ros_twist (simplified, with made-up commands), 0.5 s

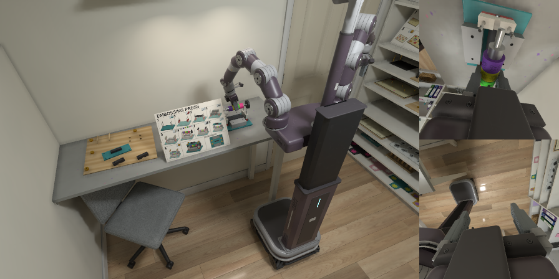R 231 -471 329, 0 0 -100, 0 -100 0, 94. L 495 215 131, -1 -28 -96, 100 -2 0, 35. Base. Camera -840 837 1094, 73 -23 -65, -34 -94 -5

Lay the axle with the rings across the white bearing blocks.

right_twist: {linear: {x: -0.001, y: 0.000, z: 0.000}, angular: {x: 0.00, y: 0.00, z: 0.00}}
right_gripper: {position: 0.094}
left_twist: {linear: {x: 0.000, y: -0.001, z: -0.037}, angular: {x: 0.00, y: 0.00, z: 0.00}}
left_gripper: {position: 0.025}
cmd_vel: {linear: {x: 0.000, y: 0.000}, angular: {z: 0.000}}
